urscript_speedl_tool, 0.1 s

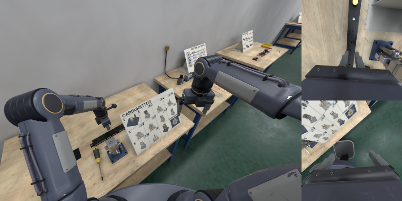R 188 402 348, 0 100 0, 100 0 6, 110. L -291 667 443, 1 100 -1, 60 -1 -80, 21. Base. Camera 771, 0 69 73, 100 0 0

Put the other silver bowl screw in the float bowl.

speedl(in_tool([0.000, 0.000, 0.000, 0.00, 0.00, 0.00]), a=5) # right
rq_move(0) # right
speedl(in_tool([0.219, -0.004, 0.064, 0.00, 0.00, 0.00]), a=5) # left
rq_move(207) # left
set_base([0.000, 0.000, 0.00])
